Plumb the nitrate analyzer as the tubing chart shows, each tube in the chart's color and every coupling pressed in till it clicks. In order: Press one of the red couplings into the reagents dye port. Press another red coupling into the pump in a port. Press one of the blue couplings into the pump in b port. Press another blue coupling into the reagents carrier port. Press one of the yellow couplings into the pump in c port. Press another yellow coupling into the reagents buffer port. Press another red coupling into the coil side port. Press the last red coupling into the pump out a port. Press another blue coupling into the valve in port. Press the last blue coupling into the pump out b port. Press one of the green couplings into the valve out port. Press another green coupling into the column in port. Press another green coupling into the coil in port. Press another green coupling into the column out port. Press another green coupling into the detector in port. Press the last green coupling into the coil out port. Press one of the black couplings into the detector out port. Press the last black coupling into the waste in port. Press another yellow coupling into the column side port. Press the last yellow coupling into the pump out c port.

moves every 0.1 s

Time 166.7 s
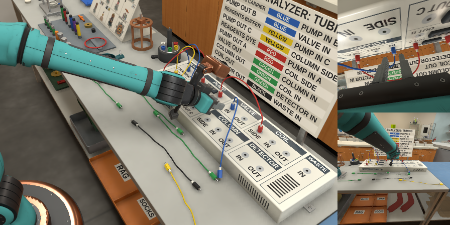C541 R539665454568559543446500584025

R460491469489491516500
R459496464488490515500
R462500459488489514500
R466502454488489514500
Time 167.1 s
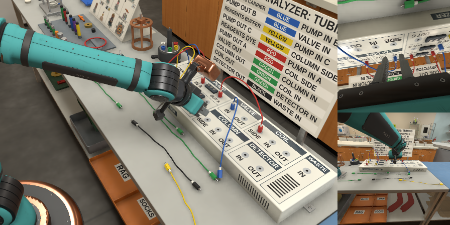C541 R525663442550576541436501577025

R472506448489489513500
R476508445489488512500
R483511443490488510500
R489513445491489509500
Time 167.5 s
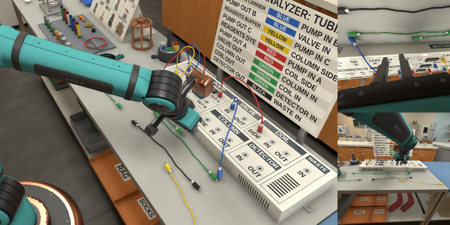C541 R516665423533587536426501567025

R493515452493491507500
R496513461494493505500
R497510472495494503500
R498507481496496502500
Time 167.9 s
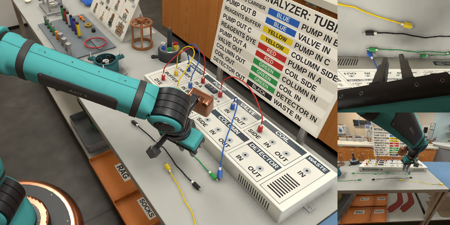C541 R514670407524592531419500559025

R498503490
hold
R499499499
hold
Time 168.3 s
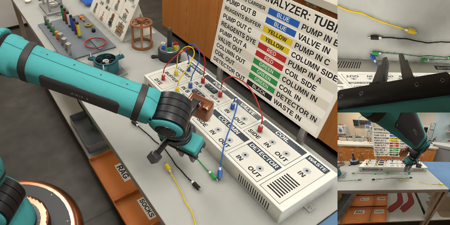C541 R514671405522593530418501558025

hold
hold
R500499499500498500494
R502499498500497500500
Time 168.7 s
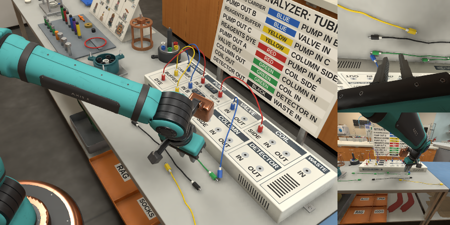C541 R515672404522593530418501557019

R505499498499494500500
R507499498499492501500
R510499498498490501500
R513499496498488501500
